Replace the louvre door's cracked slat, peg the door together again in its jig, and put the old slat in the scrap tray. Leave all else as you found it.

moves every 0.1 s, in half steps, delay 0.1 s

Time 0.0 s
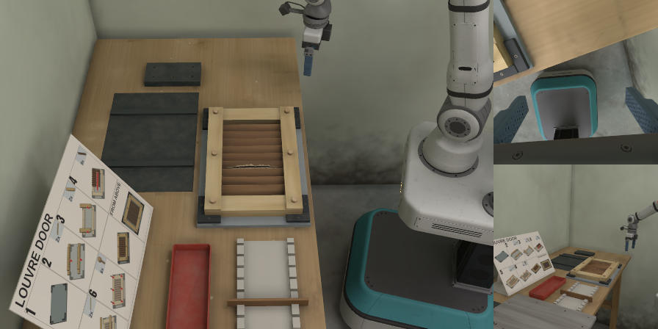C549 R547769579500600500525500597110e620671537

hold
B503500502
B510500506
B520500513
B530501521
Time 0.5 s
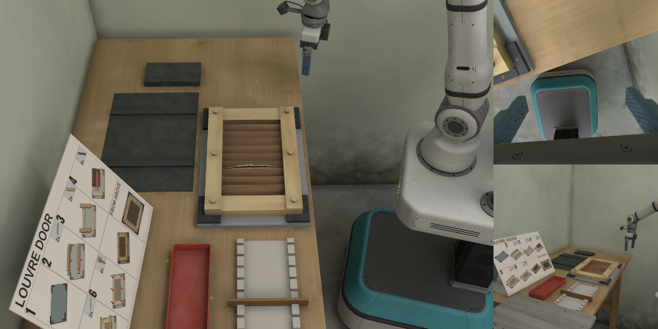C549 R545768579499600500525500597110e618670537

B538501529
B545502535
R499500498 B550502539
B552503542
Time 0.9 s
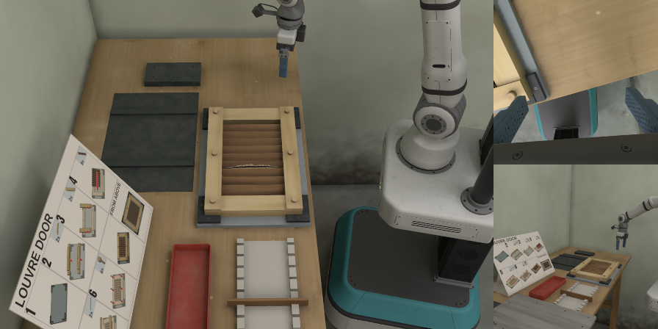C549 R526768577499600500520500598110e604670539

B552503542
B549504541
B543504534
B535505527
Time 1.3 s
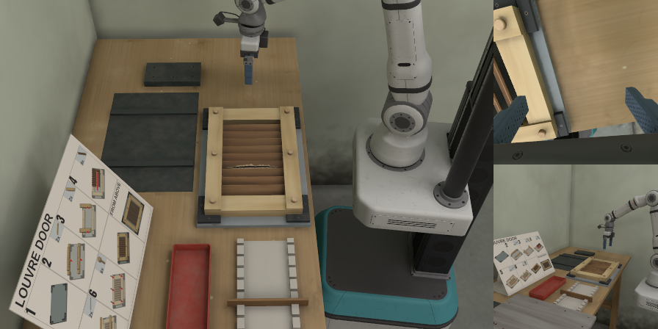C549 R501769569500600500510500600110e583670539

B526506516
R501500502 B516507504
hold
hold
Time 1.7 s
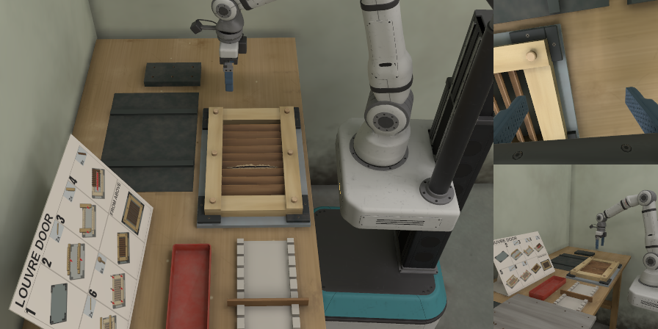C549 R490769564500600500504500600110e570671538

hold
hold
hold
hold
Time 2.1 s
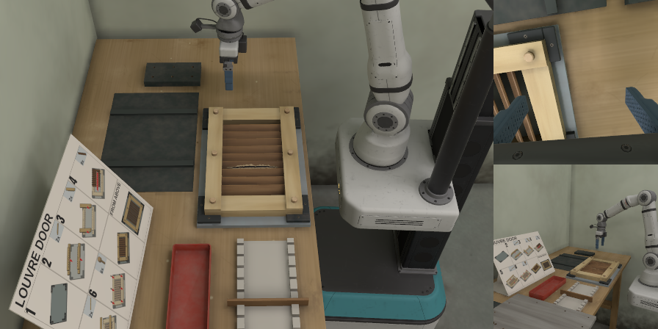C549 R490769565500600500505500600110e570671539

hold
hold
R496504493500500500493 B500500500
R490508485500498500475
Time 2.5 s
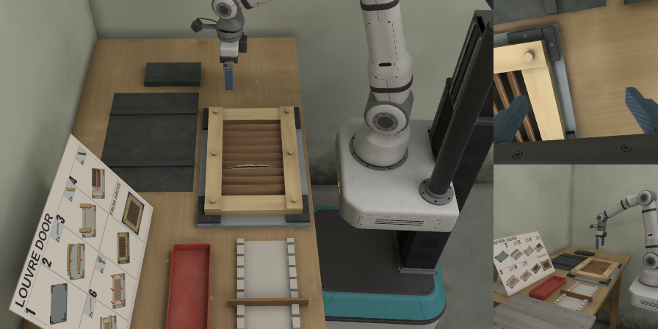C549 R490769565500600500505500600110e570671539

R480514474
R474518466500496500464
R471520463500496500500
R470522460500496500463
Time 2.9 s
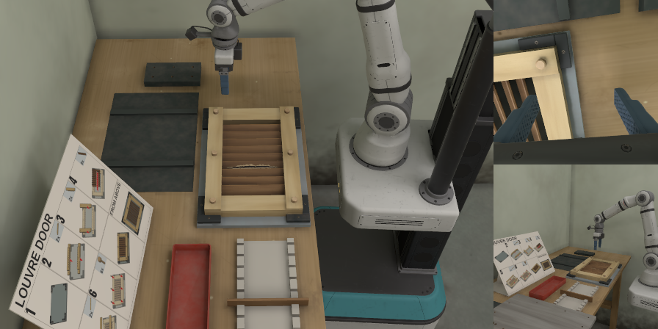C549 R486772559500600500503500600081e567671538

R470522458500496500500
R472522459500496500472
R475524464499496502500
R480530474
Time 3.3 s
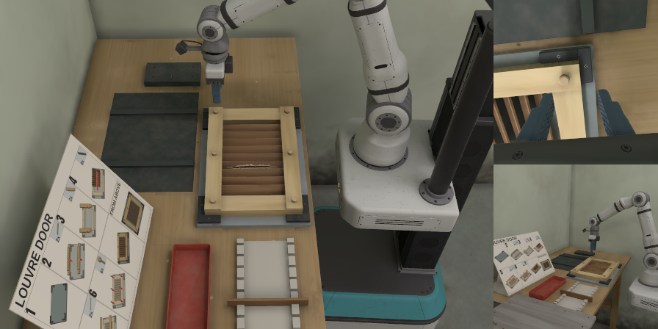C549 R480776551500600501500499600045e561673537

R489528487
R497524495
R500512500
hold
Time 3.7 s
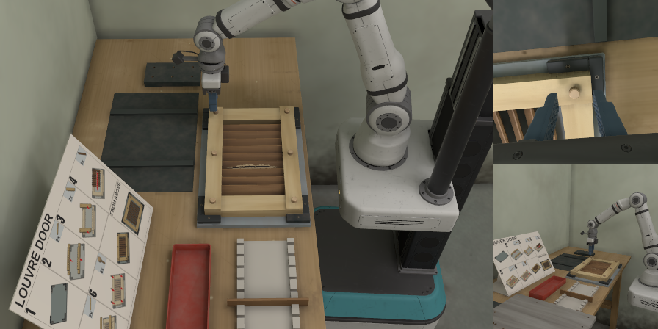C549 R478782549499600500500500600039e557675536

hold
hold
R502506499500500500489
R505512497
R505518497
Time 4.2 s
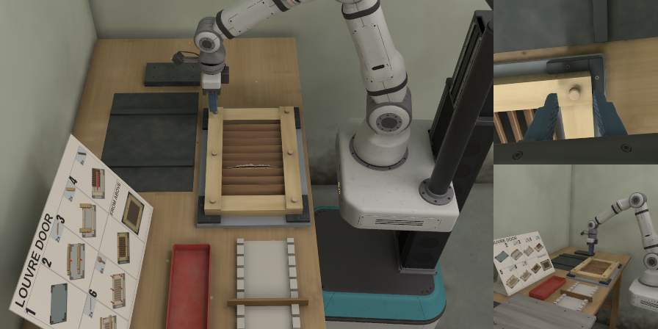C549 R478782549499600500500500600039e557675536

R504518499
R502520501
R502518501
R502516501
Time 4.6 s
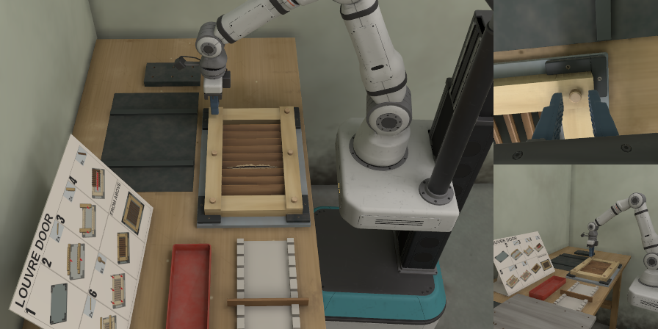C549 R479786548499600500500500600028e555675537

R502514499
hold
R500504500
hold
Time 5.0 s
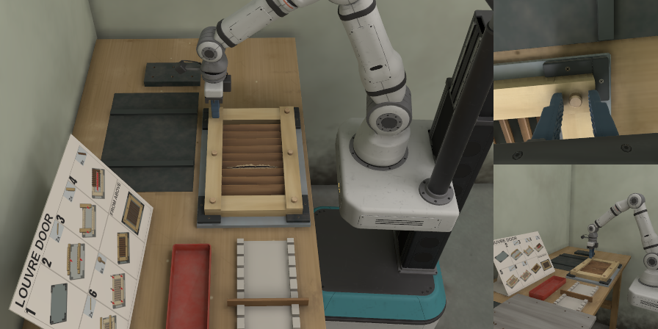C549 R479789548499600500500500600028e554676537

hold
hold
R500498500500500500472
hold
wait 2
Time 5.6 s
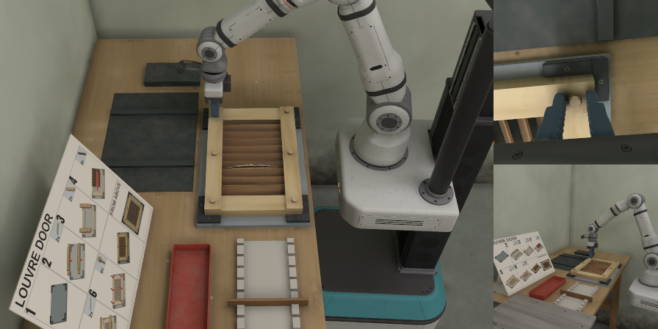C549 R479789548499600500500500600018e554676537

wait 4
R500498500
R500494500
R502492501
R502490501
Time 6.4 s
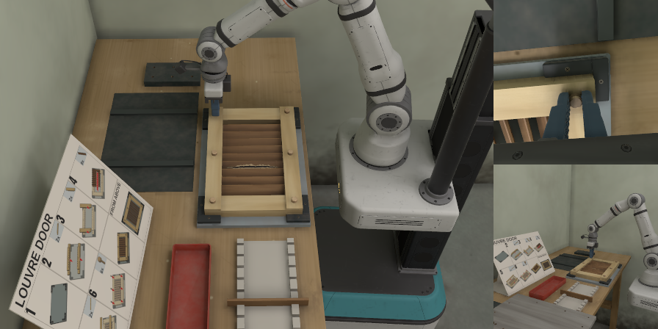C549 R479789548499600500500500600014e554676537

R502490501
R502488501
hold
hold
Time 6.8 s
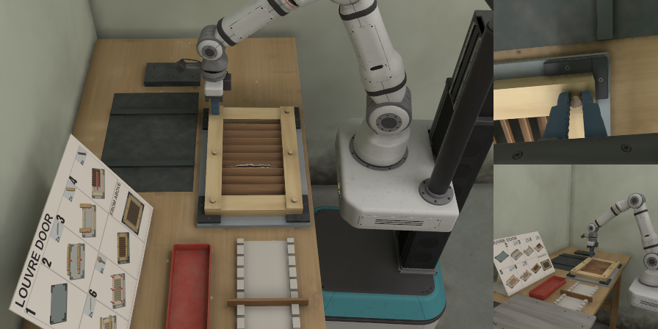C549 R479787548499600500500500600014e555675537

hold
R502500501
R500502500
R502506501
R502504501
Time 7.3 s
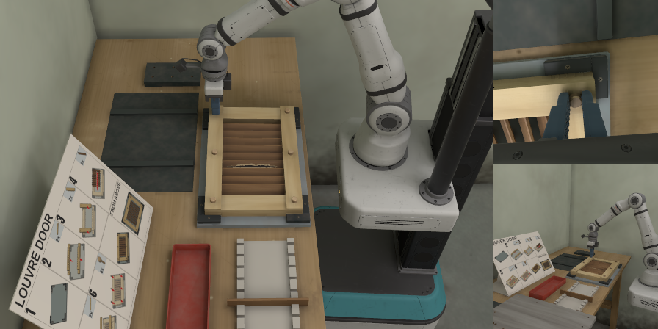C549 R480787548499600500500500600014e555675537

R502502501
hold
hold
hold
R500498500500502500500
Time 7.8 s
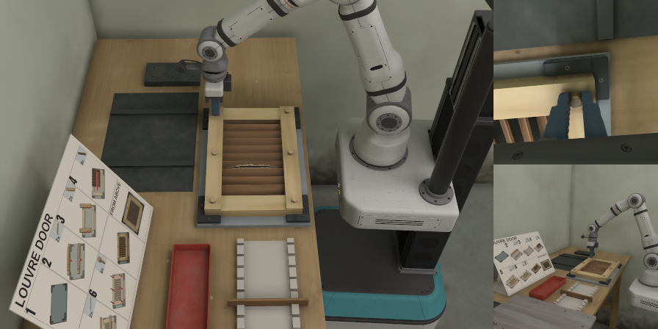C549 R480788548499600500500500600014e555676537

R499498502500506500500
R500498500500512500500
R500498500500518500500
R500498500500520500500
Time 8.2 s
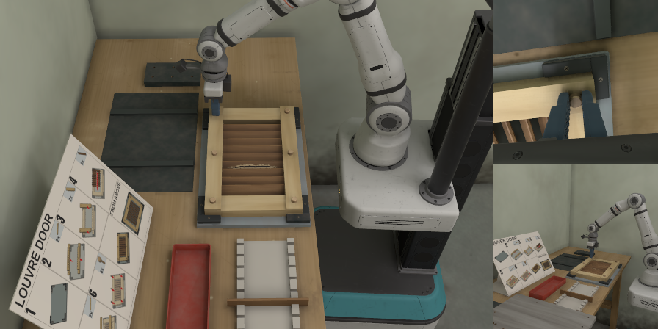C549 R480788548499600500505500600014e554676537

R500498500500520500500
R498498499500520500500
R499498498500518500500
R501498498500514500500
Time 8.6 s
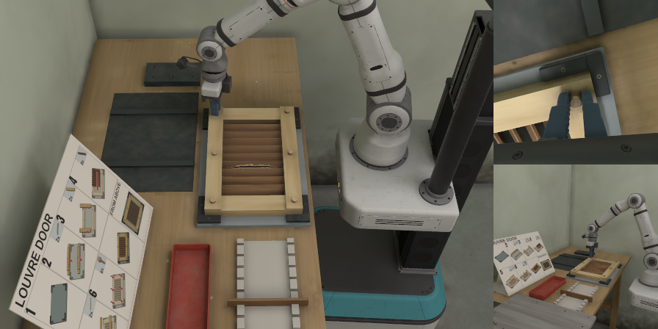C549 R479788548500600500519500598014e554676537

R502498501500510500500
R502498501
hold
hold
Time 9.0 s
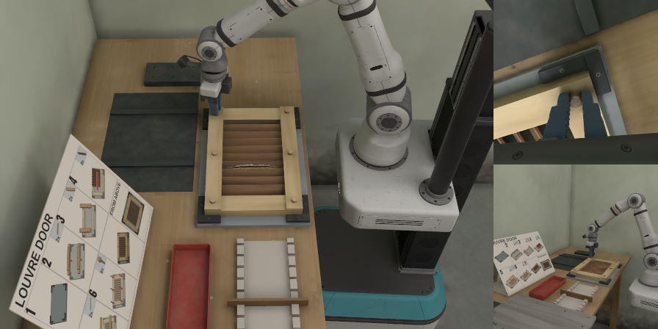C549 R480788548500600500525500597014e554676537

R500500500501500502500
R500502500502500507500
R500502500502500509500
R500502500503500511500
R500502500503500513500
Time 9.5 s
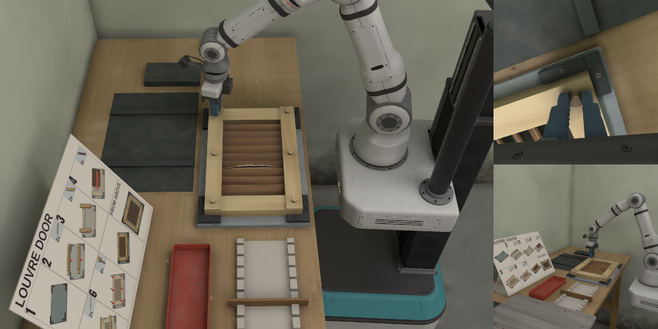C549 R479789548496600501525500597014e556675536

R500502500504500516500
R500500500504500516500
R500500500504500514500
R500498500503500513500
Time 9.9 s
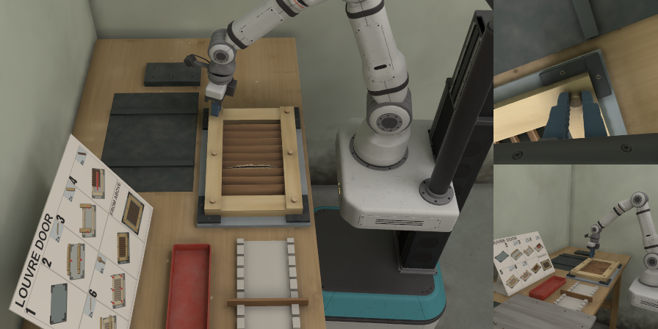C549 R479789548486599504525500597014e560673536

R500498500503500513500
R500498500504500514500
R499498502503500511500
R499500502502500509500
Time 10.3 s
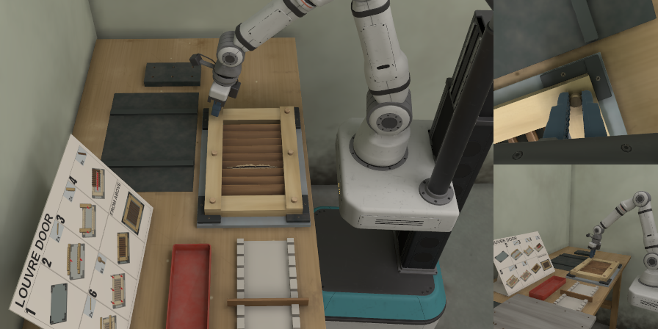C549 R479788548477597506525500597013e563672535

hold
R500500500501500504500
hold
hold
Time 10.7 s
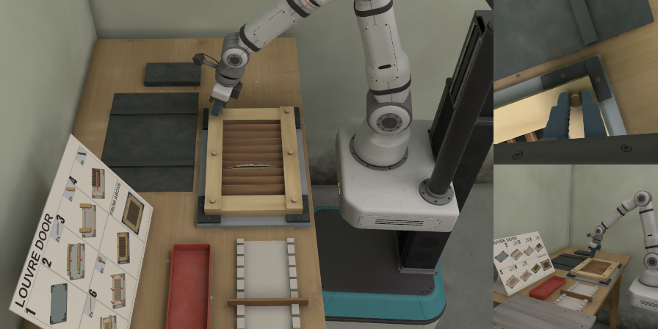C549 R479788548473596507525500597013e565672535

R500498500
hold
R500494500
hold
R500494500
hold
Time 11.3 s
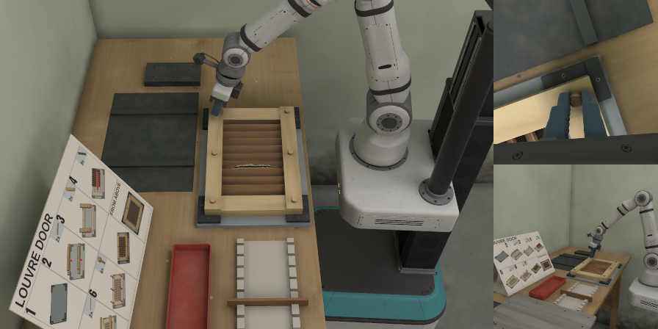C549 R479788548473596507525500597013e566672535

hold
R500498500
R500500500
R500504500
R500504500
R500502500
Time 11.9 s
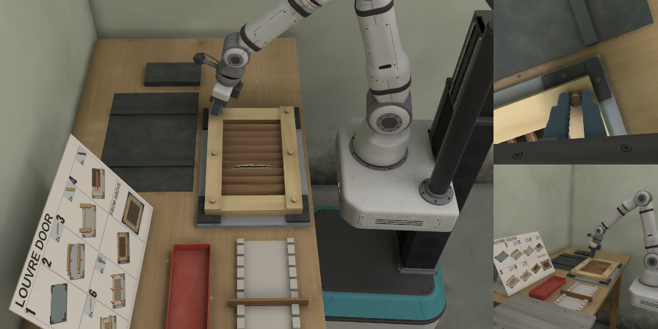C549 R479788548473596507525500597013e565672535

hold
hold
R500500500500500500514
R500500500500500500511
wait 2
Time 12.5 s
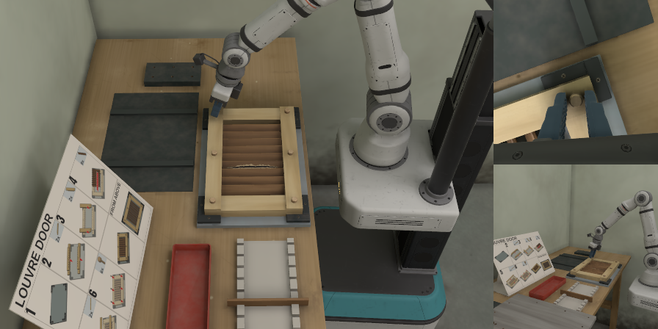C549 R479788548473596507525500597024e565672535

hold
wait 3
R500500500501498498500
R498500499500496494500
R498500499498492491500
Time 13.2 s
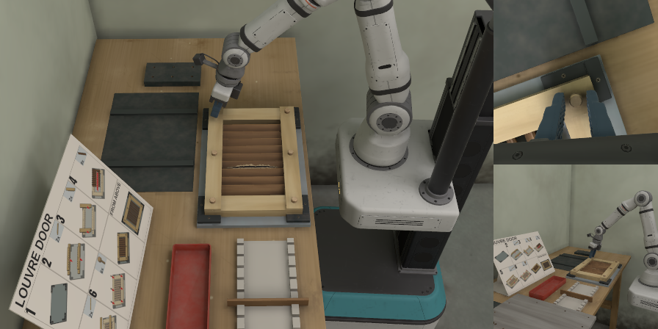C549 R479788548473596507524500597024e565672535

R498500501497490489500
R498498501497488487500
R498500501497488487500
R498502501497486487500
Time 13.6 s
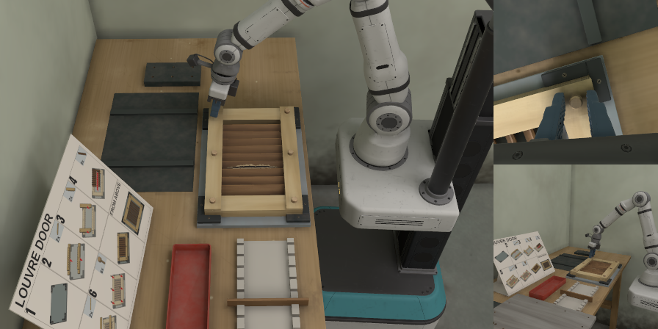C549 R479788548481598504517500599024e562673535

R499502502498486485500
R502500501498488485500
R504500501500488485500
R504500499499488487500
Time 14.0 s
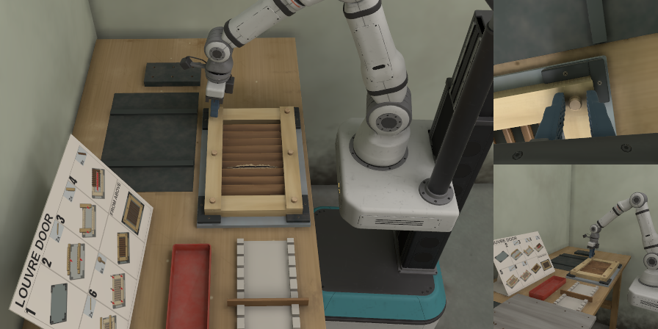C549 R479789548491600501508500600024e558674536

R502500499499486487500
R502500499499490489500
R502500501500494494500
hold
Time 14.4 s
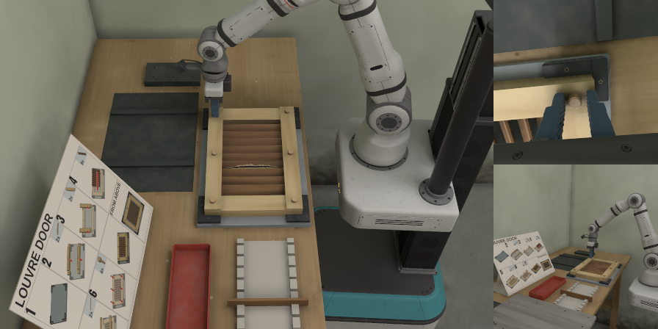C549 R479789548499600500500500600024e555676537

R501500498501498498500
hold
hold
hold
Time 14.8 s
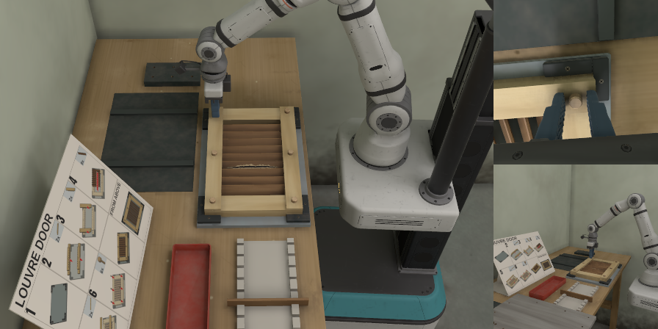C549 R479789548500600500499500600024e554676537

R500500500499500502476
hold
R502500501500500500500
hold
hold
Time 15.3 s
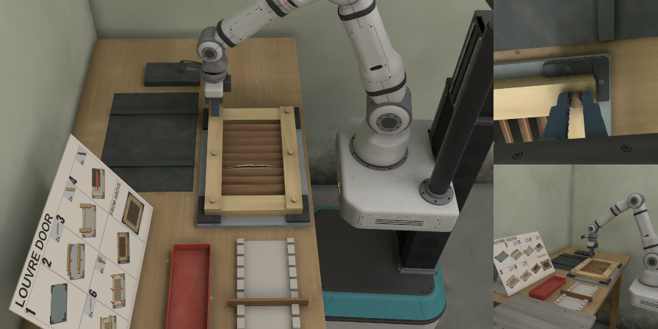C549 R479789548499600500499500600014e554676537

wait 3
R500496500
R500494500
R500492500
R500490500
hold
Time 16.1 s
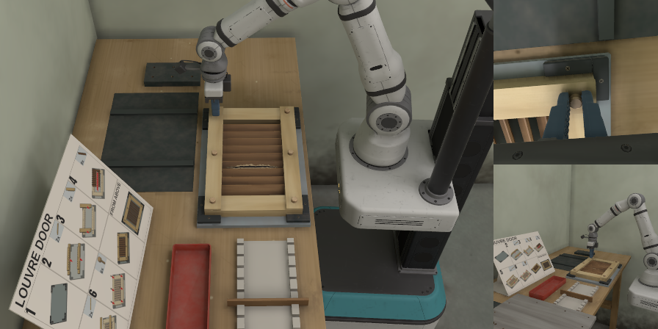C549 R479788548500600500499500600014e554676537

hold
hold
R500496500500516500500
R500496500500532500500
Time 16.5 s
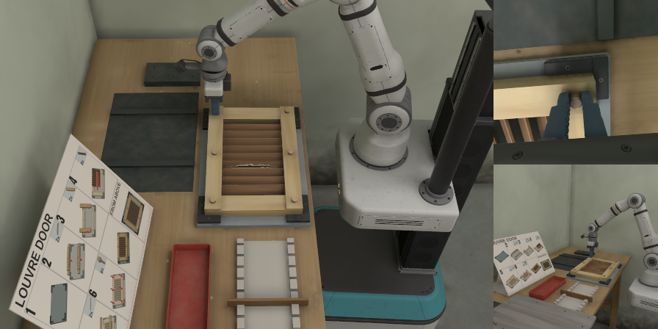C549 R479788548500600500499500600014e555676537

R500496500500540500500
R502496501500540500500
R502496501500540500500
R500496500500542500500
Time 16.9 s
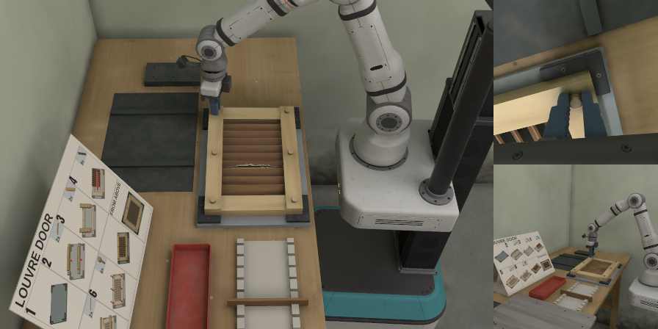C549 R479788548500600500523500597014e555676537

R500498500500542500500
R502498501500540500500
R502498501500540500500
R502496501500540500500
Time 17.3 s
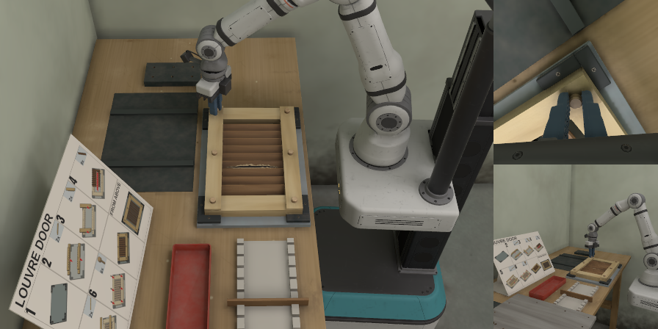C549 R479788548500600500550500587014e555676537

R500496500500540500500
R501498498500540500500
R501498498500540500500
R501498498500540500500
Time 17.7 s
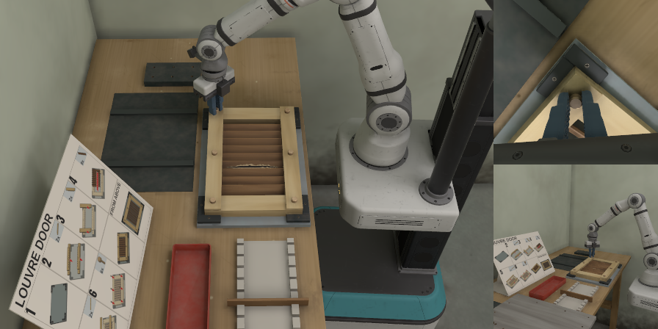C549 R479788548500600500572500570014e555676537

R498498499500540500500
R498498499500538500500
R498498499500526500500
hold
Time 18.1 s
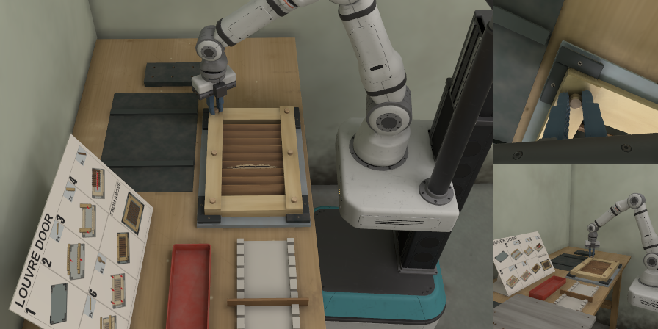C549 R479788548500600501588500547014e554676537

R500498500
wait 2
R500500500
hold
R500502500
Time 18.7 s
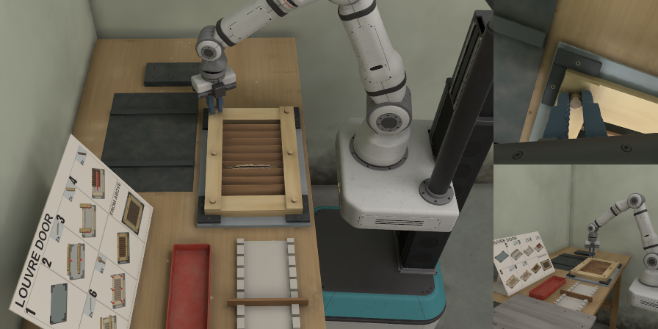C549 R479788548500600501590500543014e554676537

hold
hold
hold
R501500498500500500514
R501500498500500500509
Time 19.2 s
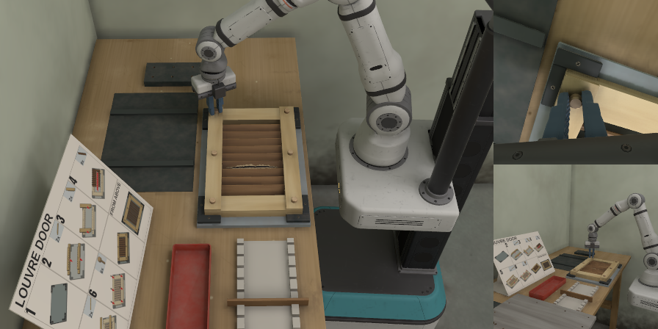C549 R479788548500600501590500543014e554676537

hold
hold
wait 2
R502500499
R503502497
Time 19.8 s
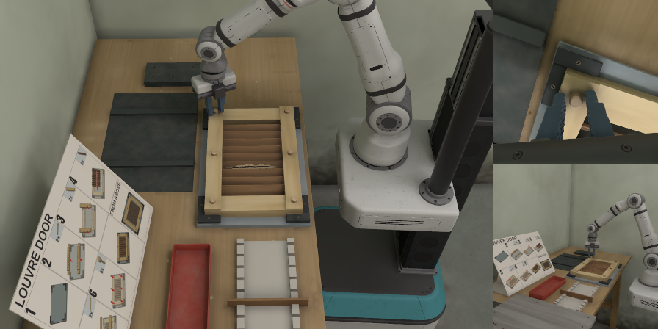C549 R479788548500600501590500543023e554676537

hold
R501502496
hold
hold
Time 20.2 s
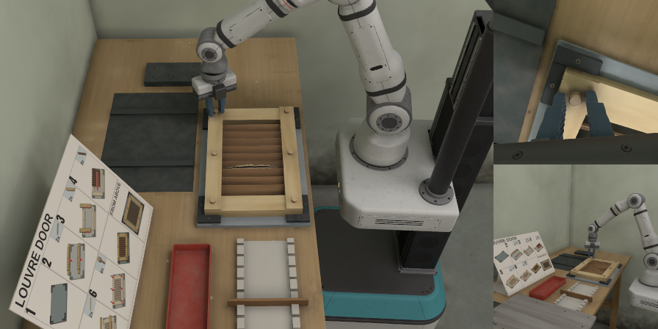C549 R480789547500600501590500543023e554676536

hold
R502500501500500500478
hold
hold
hold
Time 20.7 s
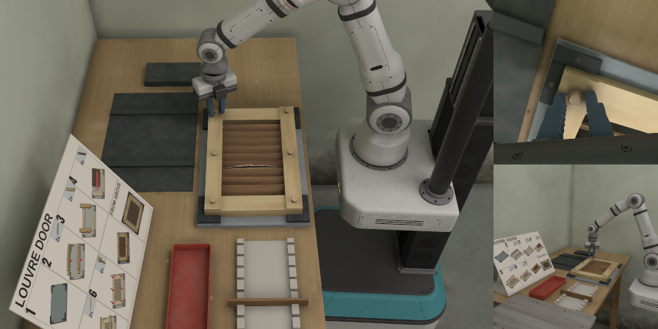C549 R480789547500600501590500543017e554676536

hold
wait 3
R500500500502500501500
R500500500505500504500
R500500500509500505500
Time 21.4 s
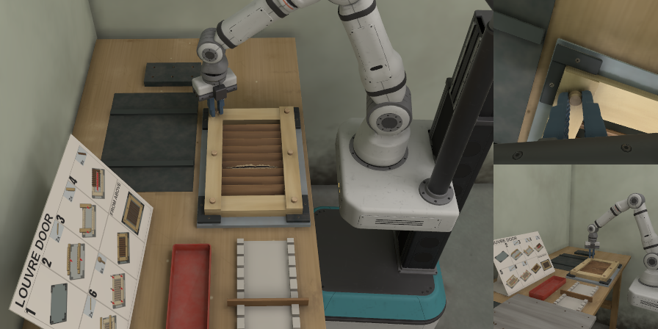C549 R480789547500600501590500543014e554676536

R500500500511500505500
R499500502513500506500
R501500502515500506500
R501500502515500506500
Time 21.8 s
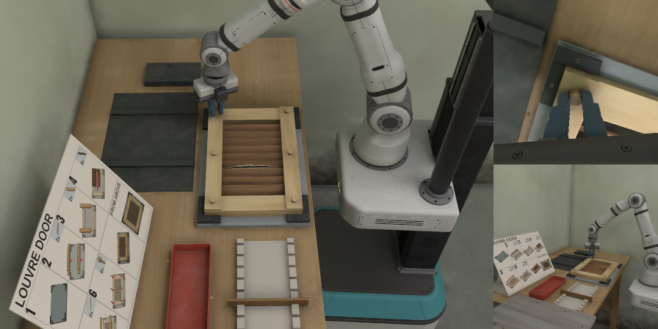C549 R480789547497600507590500543014e556675535

R501498502515500506500
R500500500517500507500
R500500500517498507500
R500500500515498506500
